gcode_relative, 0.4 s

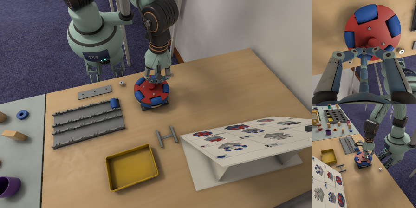R 405 299 102, -1 0 -100, -62 -79 1, 14, tips 0 -15 147, 13 8 146, -13 7 146. Base. Camera 791 215 572, -49 11 -86, 17 98 3

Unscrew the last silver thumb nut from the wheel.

G91 G1 X0.1 Y0.1 Z-8.9 A0.0 B0.0 C7.2 S13.7
